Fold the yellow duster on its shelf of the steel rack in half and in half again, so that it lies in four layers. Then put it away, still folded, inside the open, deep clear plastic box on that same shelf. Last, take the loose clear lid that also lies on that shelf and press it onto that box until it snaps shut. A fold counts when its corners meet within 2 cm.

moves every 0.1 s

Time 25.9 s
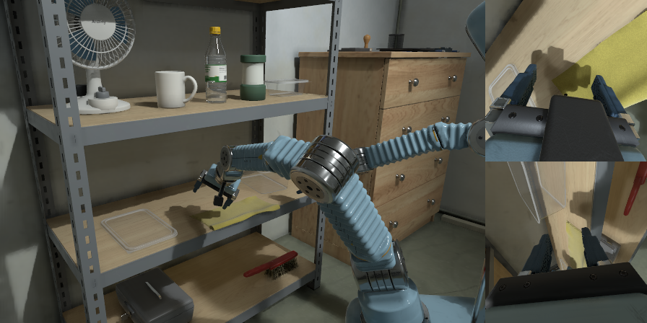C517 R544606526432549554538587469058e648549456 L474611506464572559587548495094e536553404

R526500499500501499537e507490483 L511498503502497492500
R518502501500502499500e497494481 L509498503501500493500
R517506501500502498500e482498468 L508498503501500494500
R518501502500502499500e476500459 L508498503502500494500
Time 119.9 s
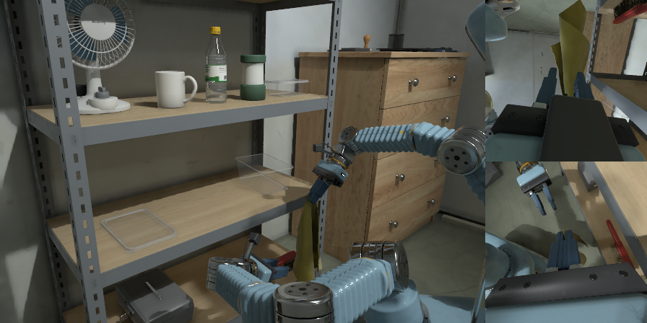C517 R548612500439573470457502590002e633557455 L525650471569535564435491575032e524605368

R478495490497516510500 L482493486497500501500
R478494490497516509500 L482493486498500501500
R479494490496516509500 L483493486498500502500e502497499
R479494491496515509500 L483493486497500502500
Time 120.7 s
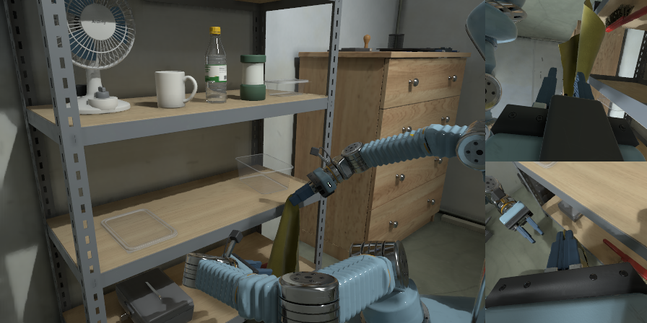C517 R534609493418556490491504600002e635552444 L513646461568541561435493576032e526600369

hold
hold
R501498500
hold
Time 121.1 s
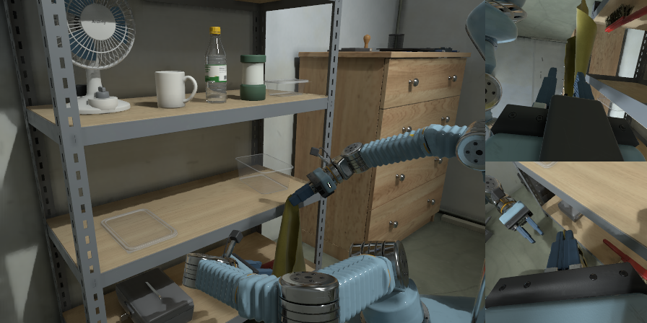C517 R533609493418556490491504600002e635552444 L513646461568541561435493576032e526600369

hold
hold
hold
hold
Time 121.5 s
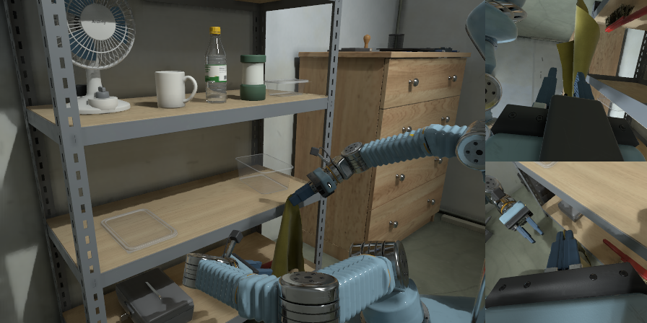C517 R534609493418556490491504600002e635552444 L513646461568541561435493576032e526600369

hold
hold
hold
hold
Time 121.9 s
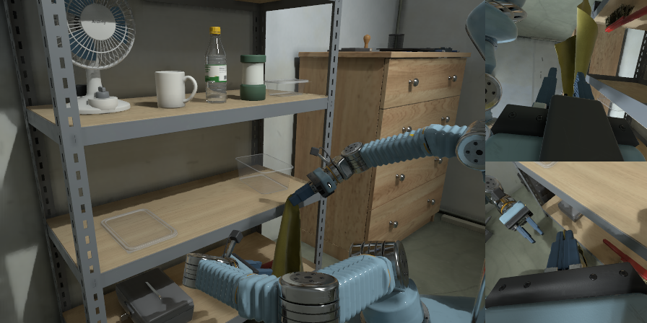C517 R534609493418556490491504600002e635552444 L513646461568541561435493576032e526600369

hold
hold
hold
hold
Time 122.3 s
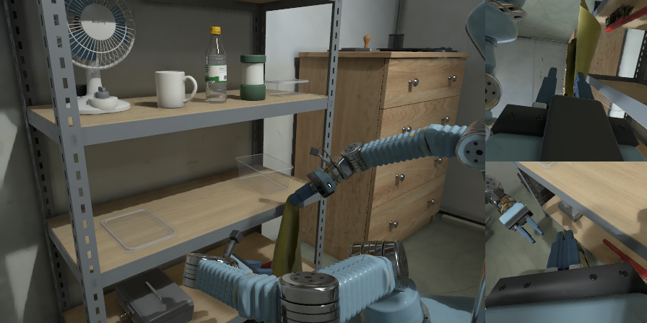C517 R534609493418556490491504600002e635552444 L513646461568541561435493576032e526600369

hold
hold
hold
hold
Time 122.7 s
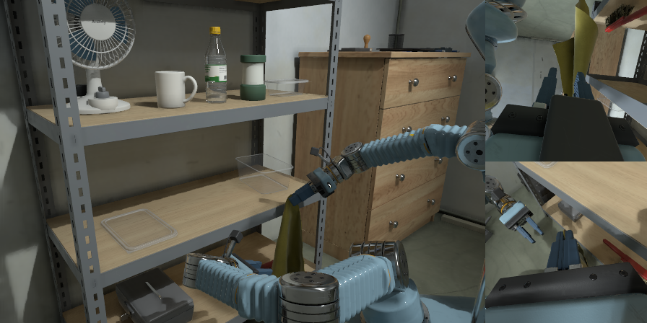C517 R534609493418556490491504600002e635552444 L513646461568541561435493576032e526600369

hold
hold
hold
hold
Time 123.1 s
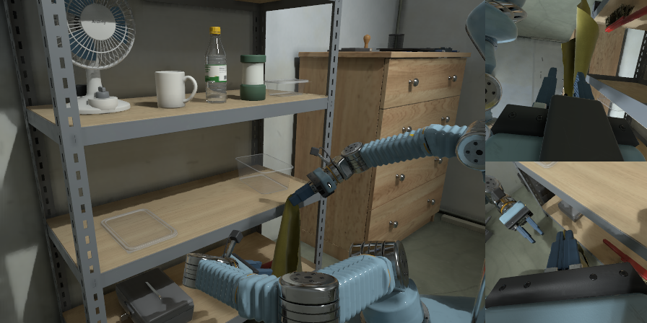C517 R534609493418556490491504600002e635552444 L513646461568541561435493576032e526600369

hold
hold
hold
hold
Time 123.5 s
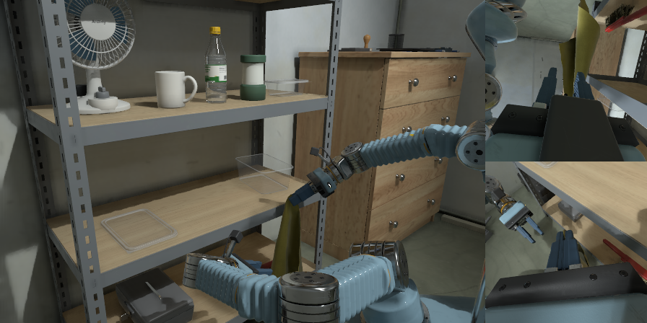C517 R534609493418556490491504600002e635552444 L513646461568541561435493576032e526600369

hold
hold
hold
hold
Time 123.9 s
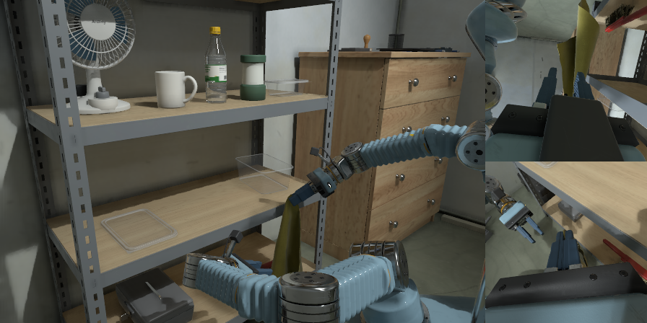C517 R534609493418556490491504600002e635552444 L513646461568541561435493576032e526600369

hold
hold
hold
hold
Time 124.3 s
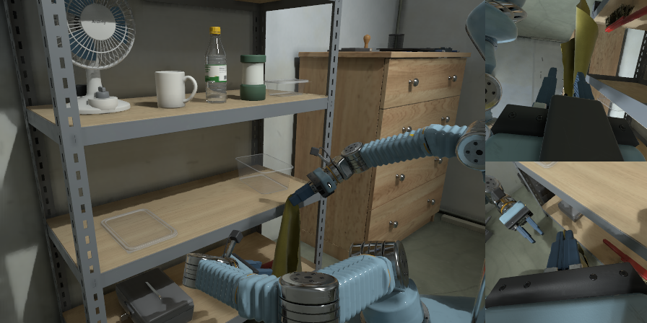C517 R534609493418556490491504600002e635552444 L513646461568541561435493576032e526600369

hold
hold
hold
hold
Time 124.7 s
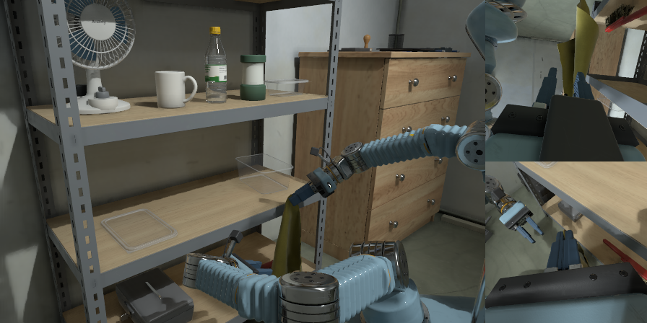C517 R534609493418556490491504600002e635552444 L513646461568541561435493576032e526600369

hold
hold
hold
hold
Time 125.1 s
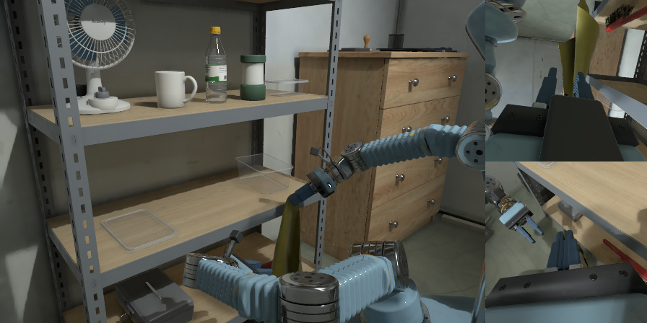C517 R534609493418556490491504600002e635552444 L513646461568541561435493576032e526600369

hold
hold
hold
L512504506498495499500
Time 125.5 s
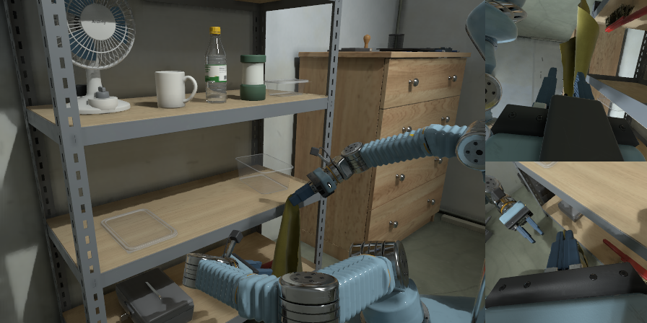C517 R534609493418556490491504600002e635552444 L514647461567541562435493576032e526600369

L525509512497490498500
L532512515496488498500
L531512515496487498500
L532512515496487497500e517497489
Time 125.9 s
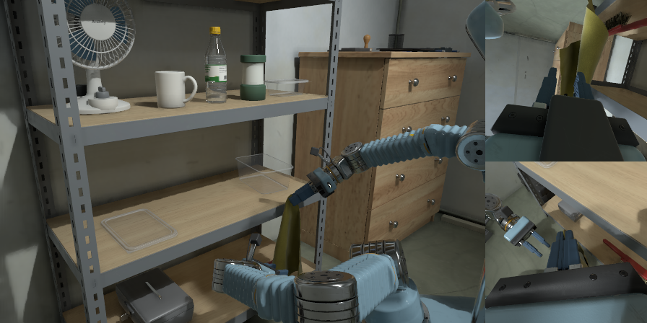C517 R534609493418556490491504600002e635552444 L526652468558542570423500564032e532597365

L531512514497488498500e515498491
L527511514497490498500e508498496
L521510514498492499500
L514508515499495499500
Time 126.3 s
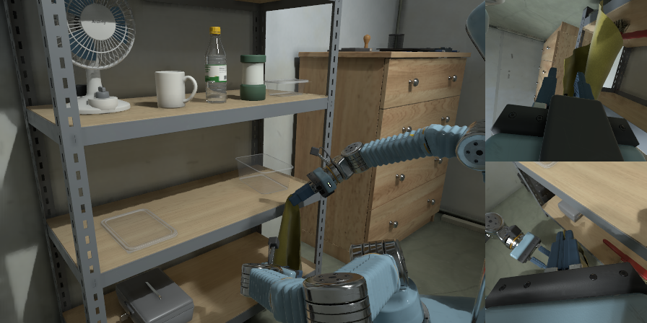C517 R534609493418556490491504600002e635552444 L536657474549543575415504553032e535596363

L510508515499497500500
L506507515
L505506515
L504506516
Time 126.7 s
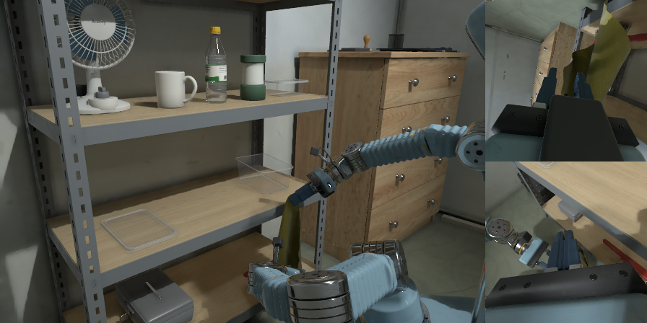C517 R534609493418556490491504600002e635552444 L539660480548544576415505552032e529597366

L504506514
L503503509
L501500503
hold
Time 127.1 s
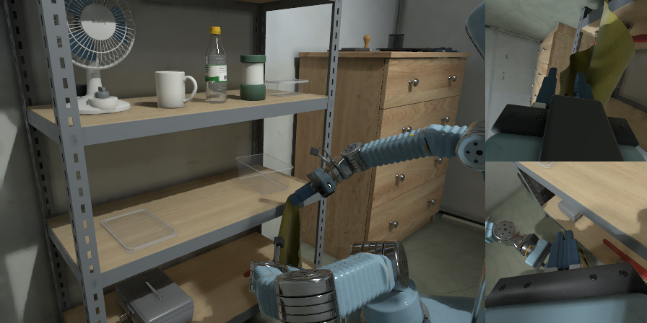C517 R534609493418556490491504600002e635552444 L540662483548544576415504552032e525599369

L500499499500500500468
hold
hold
L500498500
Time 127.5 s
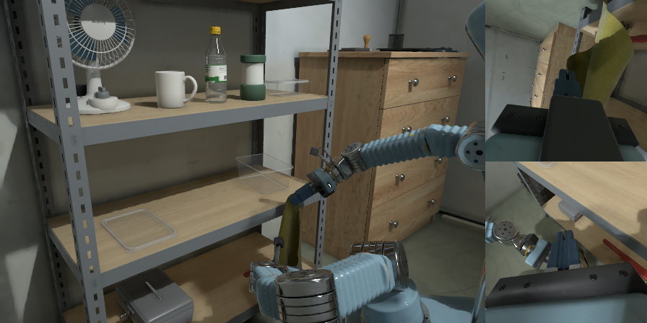C517 R534609493418556490491504600002e635552444 L540662483548544576415505552002e525599369

hold
hold
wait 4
R500497501494510503500 L492493494500504505500
R500495502488519507500 L484487488500507510500
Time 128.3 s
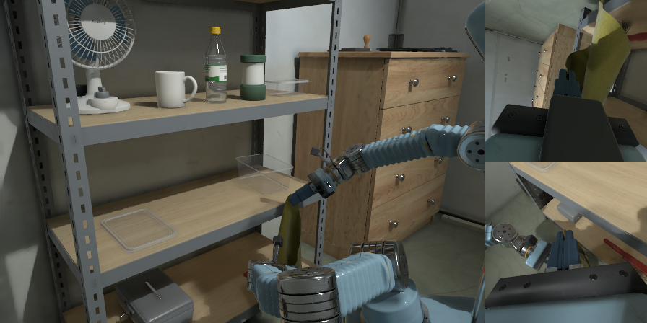C517 R533609494416553494499510600002e636551444 L537661482549546574416501555002e526598369

R501493503485524509500e510491488 L479483485501509512500
R502494504485524509500e508492487 L478483486501510512500
R501494504485524509500 L478482486500509513500
R501493504485523510500 L478480487500507514500e511487498
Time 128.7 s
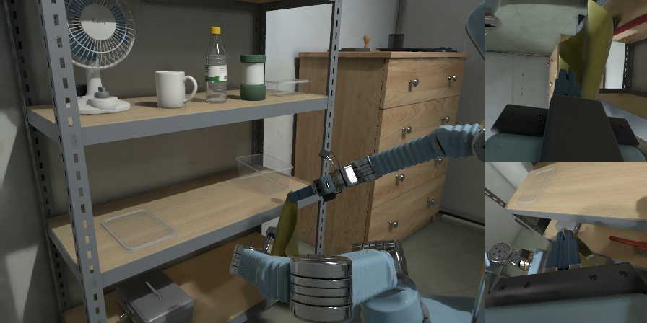C517 R534607495411543513529533590002e640548439 L528654476549555568425486565002e530591369

R502493504485522510500 L479478489500505515500e514488496
R502493504484522511500 L478475490501503516500e517486496
R502492504483522512500 L477472490501501518500e521482496
R501491505483521512500 L478470491501499518500e523483495
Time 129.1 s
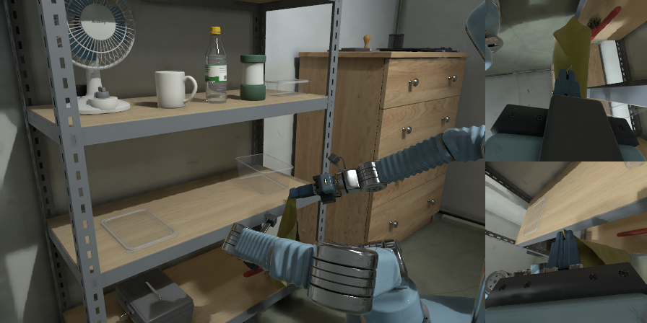C517 R534604497411534532546557568002e640547433 L519644471537565567433469567002e537584367

R501491505483520512500 L477468492501498519500e524484495
R501490506483519512500 L477467493501498519500e523487496
R501489506483518513500e497502488 L477465495502496520500e525489495
R500489506483517512500e500500495 L478464496503494520500e526491494
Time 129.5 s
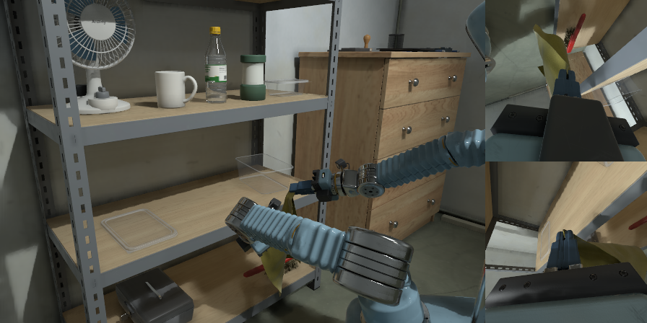C517 R534601499416529547548579538002e638547426 L509630469515571569441450564002e547578365

R500488506483515512500e501499499 L479461498505492521500
R500488506483514511500e500500497 L479458500507490522500
R500487508483512511500e500501498 L480455502510489523500
R499485508484511511500e499501499 L481454503511487524500
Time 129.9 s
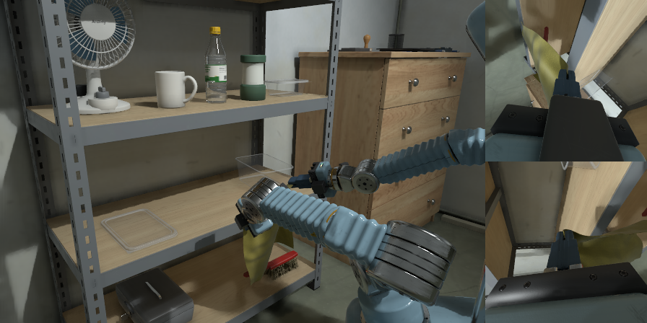C517 R534596502422528555539592509002e638547425 L501613469483563576452427550002e560575363

R499485508484510511500 L481452504512486524500
R499484508484510511500 L482451504512486524500
R498485508484509510500 L482451503512487524500
R498485507485508510500 L484454502511488523500
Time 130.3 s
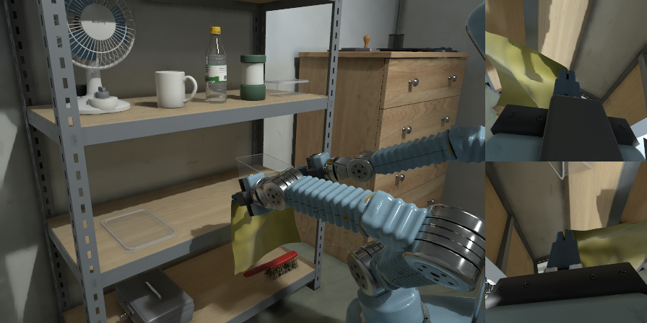C517 R533590506425530559525595483002e638547425 L493594470451539578473408529002e574570364

R499490504490505507500 L490469501507492515500
hold
L499497500
L500499500501500500500
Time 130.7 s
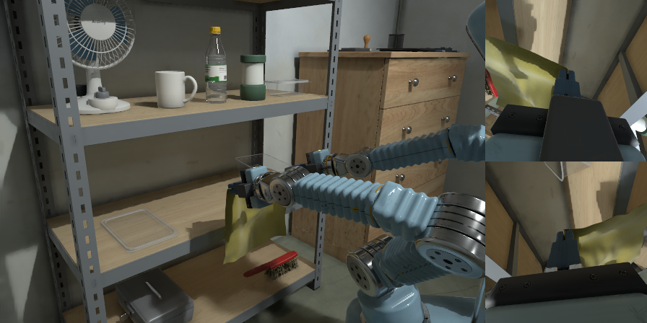C517 R533589506426530559520595477002e638547425 L491589470444531577480405524002e579566367

hold
hold
hold
R501498500
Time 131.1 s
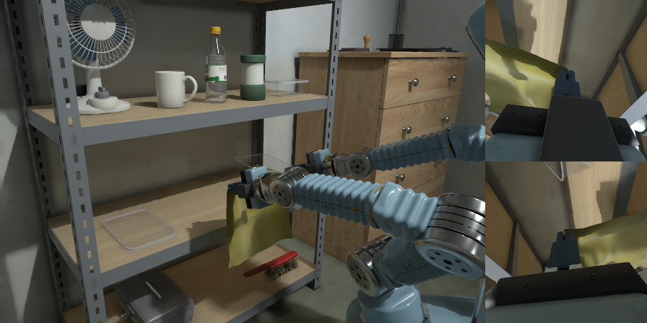C517 R533589506426530559520595477002e638547425 L491589470444531577480405523002e578566367

R501498501
R501498501
hold
hold
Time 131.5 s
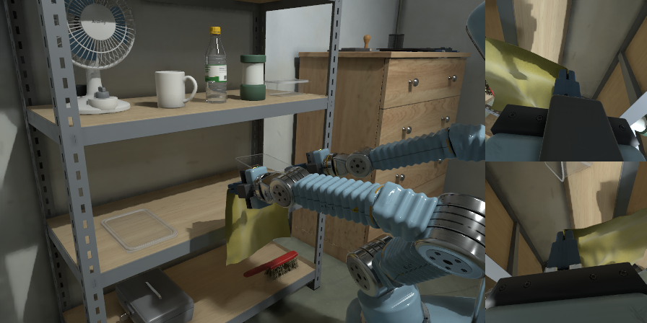C517 R533589506426530559520595477002e638547426 L491589470444531577480405523002e578566367

hold
hold
hold
hold
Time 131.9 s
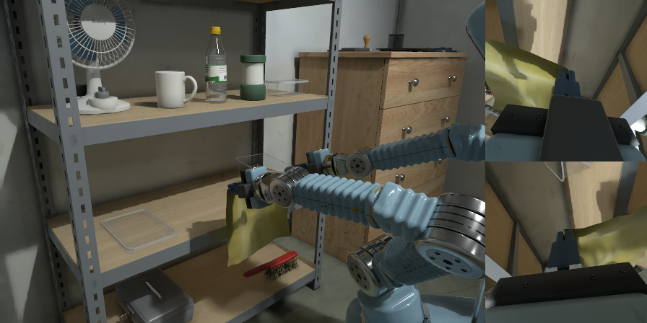C517 R533589506426530559520595477002e638547426 L491589470444531577480405523002e578566367

hold
hold
hold
hold
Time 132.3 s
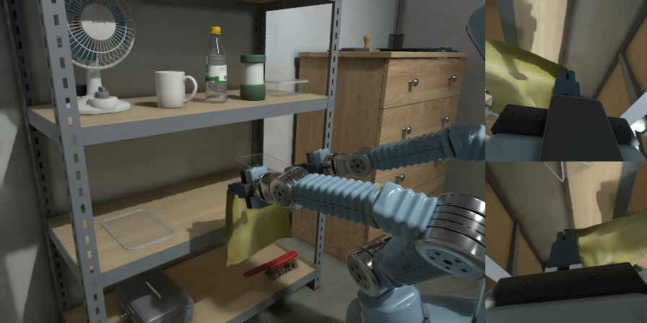C517 R533589506426530559520595477002e638547426 L491589470444531577480405523002e578566367

hold
hold
hold
hold
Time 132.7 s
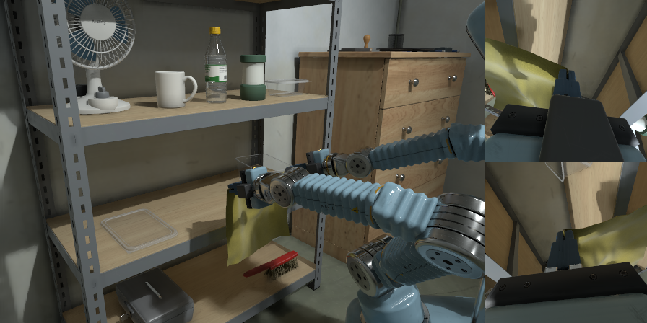C517 R533589506426530559520595477002e638547426 L491589470444531577480405523002e578566367

R493491509502500502500 L493490509501500502500
R485483518504500504500 L485482518503500503500
R481480523504500505500 L481479524504501503500
R481480523505500505500 L481480523505501503500
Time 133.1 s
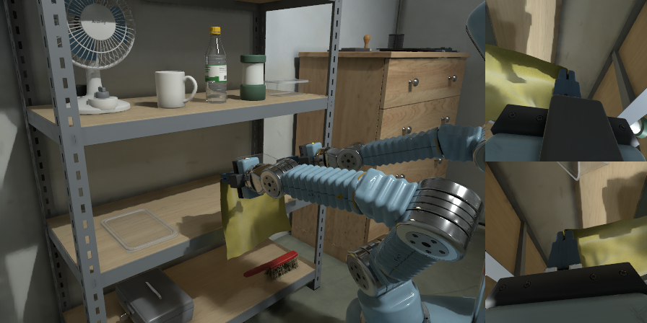C517 R527583514424524561516597481002e634550430 L485583478444526578483404520002e572562371

R481483523504499504500 L480483524504501503500
R481487523504499504500 L480486524503501503500
R480492525503499503500 L480491525503501503500
R479496524502498502500 L480496524502501502500
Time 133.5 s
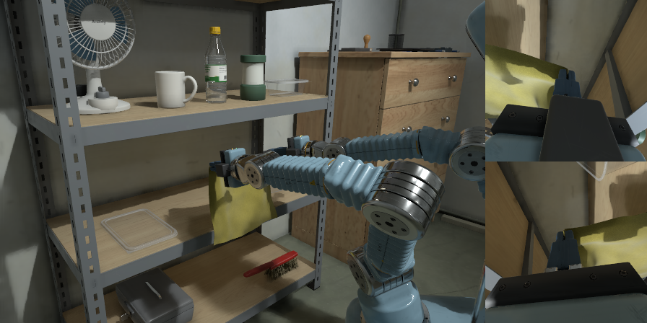C517 R518579524423518561512598486002e628555439 L477579488444521580486402516002e561558378

R479500526501498502500 L479500525501501501500
R480504525500498501500 L479503525500502500500
R480507524499498501500 L480507524
R481508522499498500500 L482508523500501499500
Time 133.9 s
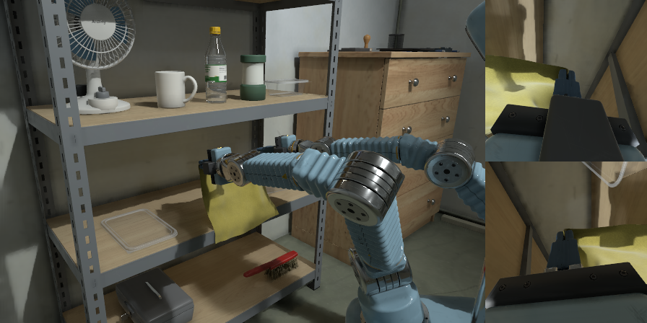C517 R510581534421518559512598485002e622565452 L468581498446521581486402517002e549556387

R482511522 L483511521500501499500
R484513520499499500500 L484513519499501499500
R486516516499499500500 L486515516498501499500
R490517513499499499500 L490517513498500498500
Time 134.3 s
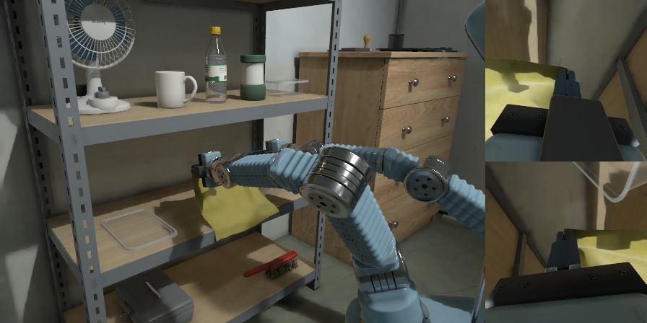C517 R503588542420520557513598484002e616579462 L461588506448524582485403519002e539556394

R492520508498499499500 L493520508498500498500
R496522505 L495522505497500498500
R497524503499500499500 L497524503497500497500
R498523503499500499500 L499522502497500497500
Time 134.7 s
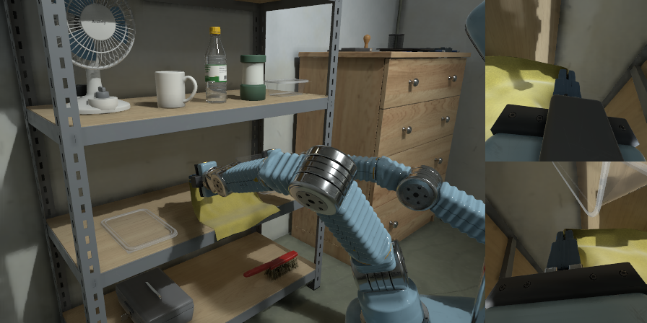C517 R501598544421523556515597482002e614586466 L459598509449529581481404522002e535557399

R499514501499500499500 L500513501
L500504500
hold
hold
L501497499
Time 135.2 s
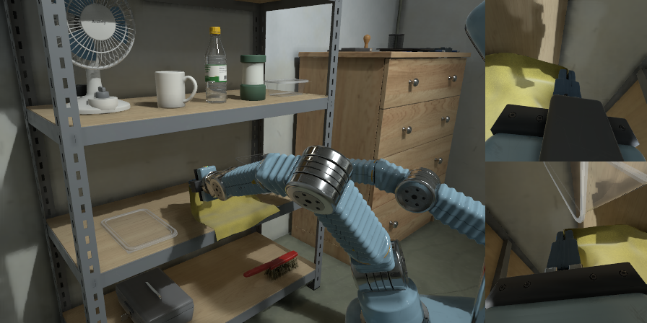C517 R501601545421524556516597481002e613588466 L459601509449531580480405524002e533557400

hold
hold
R501497499
hold
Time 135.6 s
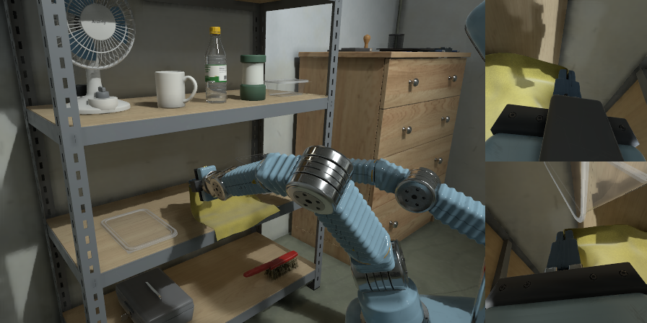C517 R501600544421524556516597481002e613588466 L459600509449531580480405524002e533557400

hold
hold
R501491498 L501487500501500501500
R501484498501500501500 L501477500502500502500
R502480497 L501472499503500502500
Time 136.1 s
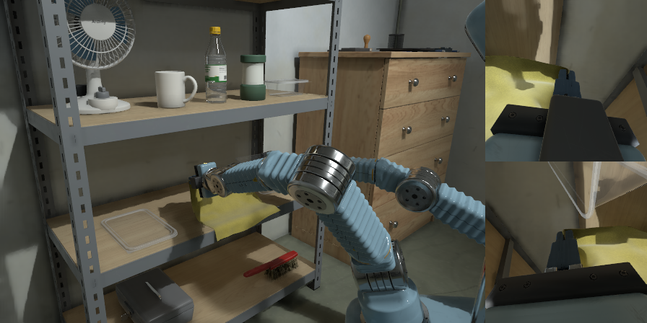C517 R501597544421523556515597482002e613587466 L459596509449529581481404523002e535557399

R502481498502500502500 L501472499503500502500
R502480498 L502471499503500502500
R501483498 L502475500502500502500
R501495499 L501493500
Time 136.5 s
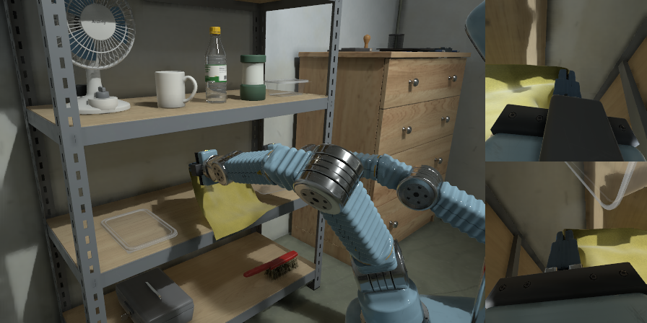C517 R501591543420521557514598483002e614586465 L460586509448525582483403519002e537556398

R500509500 L500513500499500499500
R499516501500500500500 L499524500498500498500
R499518501499500499500 L500526500498500498500
R500518501 L500526500498500498500
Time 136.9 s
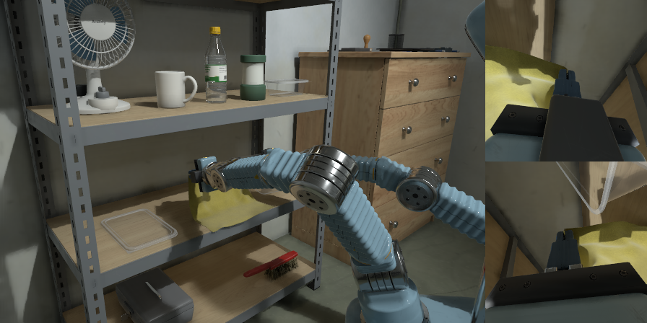C517 R500596544420522556514597483002e613587466 L459594509449528581482404521002e535557399

R500517501499500499500 L500524500497500498500
R500510500 L500515500
hold
L501499499
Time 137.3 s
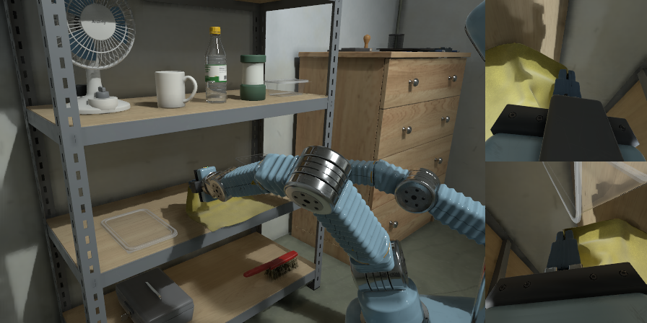C517 R500601544421523556515597482002e613588466 L459601510449531580480405524002e533557400

R501498499
hold
hold
hold
R508501490498500499500 L508501489e508498494
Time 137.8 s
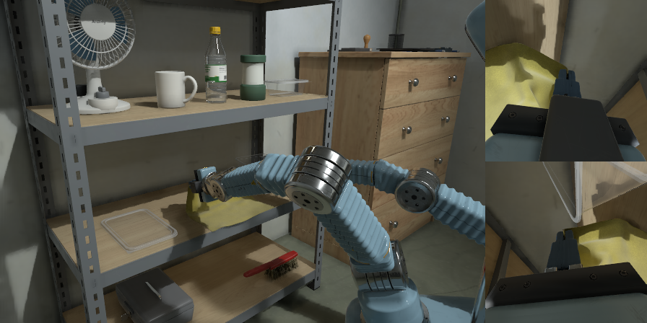C517 R500602544421523556516597482002e613588466 L459602509449531580480405524002e533557400

R515505480498500498500 L515504479500499500500e516497486
R520507475498501498500 L519507474
R518512478498502497500 L518511477500498500500
R517514481498502497500 L516514479500498501500
